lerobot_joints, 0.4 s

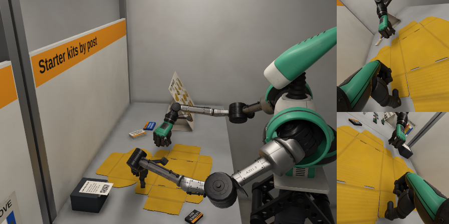R joints 53 29 -39 67 80 -71 -55, 594 -142 42, 4 9 -100, 34 94 10, 8, tips 16 16 107, 20 35 72, 6 44 74, -10 40 66, -21 39 60. L joints 57 32 -45 65 87 -70 -58, 590 152 43, 3 -9 -100, -30 95 -9, 8, tips 16 -16 107, 20 -35 72, 6 -43 74, -10 -40 66, -21 -39 60. Torso joints 297. Base. Camera 190 1163 809, 26 -89 -38, -96 -28 0
{"right_j1.pos": 53.1, "right_j2.pos": 28.8, "right_j3.pos": -38.5, "right_j4.pos": 66.9, "right_j5.pos": 80.0, "right_j6.pos": -71.2, "right_j7.pos": -55.2, "right_grip.pos": 9, "right_thumb_x.pos": 16.1, "right_thumb_y.pos": 16.1, "right_thumb_z.pos": 107.0, "right_index_x.pos": 19.8, "right_index_y.pos": 35.1, "right_index_z.pos": 71.9, "right_middle_x.pos": 6.2, "right_middle_y.pos": 43.5, "right_middle_z.pos": 74.2, "right_ring_x.pos": -9.9, "right_ring_y.pos": 40.2, "right_ring_z.pos": 65.8, "right_little_x.pos": -21.4, "right_little_y.pos": 39.1, "right_little_z.pos": 59.6, "left_j1.pos": 56.5, "left_j2.pos": 31.9, "left_j3.pos": -44.7, "left_j4.pos": 65.5, "left_j5.pos": 87.3, "left_j6.pos": -70.5, "left_j7.pos": -58.1, "left_grip.pos": 8, "left_thumb_x.pos": 16.3, "left_thumb_y.pos": -16.4, "left_thumb_z.pos": 107.1, "left_index_x.pos": 19.7, "left_index_y.pos": -35.1, "left_index_z.pos": 71.9, "left_middle_x.pos": 6.2, "left_middle_y.pos": -43.4, "left_middle_z.pos": 74.3, "left_ring_x.pos": -10.0, "left_ring_y.pos": -40.1, "left_ring_z.pos": 66.1, "left_little_x.pos": -21.5, "left_little_y.pos": -39.1, "left_little_z.pos": 59.6, "t1.pos": 297.0, "forward.pos": 0.0, "left.pos": 0.0, "turn_left.pos": 0.0}

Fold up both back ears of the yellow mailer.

{"right_j1.pos": 61.9, "right_j2.pos": 25.2, "right_j3.pos": -41.7, "right_j4.pos": 52.5, "right_j5.pos": 78.3, "right_j6.pos": -78.6, "right_j7.pos": -63.7, "right_grip.pos": 8, "right_thumb_x.pos": 16.5, "right_thumb_y.pos": 16.5, "right_thumb_z.pos": 106.8, "right_index_x.pos": 19.6, "right_index_y.pos": 34.7, "right_index_z.pos": 72.2, "right_middle_x.pos": 6.3, "right_middle_y.pos": 43.5, "right_middle_z.pos": 74.2, "right_ring_x.pos": -10.0, "right_ring_y.pos": 40.3, "right_ring_z.pos": 66.3, "right_little_x.pos": -21.5, "right_little_y.pos": 38.5, "right_little_z.pos": 59.3, "left_j1.pos": 64.1, "left_j2.pos": 27.6, "left_j3.pos": -48.1, "left_j4.pos": 53.1, "left_j5.pos": 83.9, "left_j6.pos": -76.5, "left_j7.pos": -63.4, "left_grip.pos": 8, "left_thumb_x.pos": 15.9, "left_thumb_y.pos": -16.4, "left_thumb_z.pos": 107.5, "left_index_x.pos": 19.7, "left_index_y.pos": -35.4, "left_index_z.pos": 72.6, "left_middle_x.pos": 6.3, "left_middle_y.pos": -43.5, "left_middle_z.pos": 74.2, "left_ring_x.pos": -10.4, "left_ring_y.pos": -40.2, "left_ring_z.pos": 66.4, "left_little_x.pos": -21.2, "left_little_y.pos": -39.1, "left_little_z.pos": 59.7, "t1.pos": 297.1, "forward.pos": 0.0, "left.pos": 0.2, "turn_left.pos": 0.0}
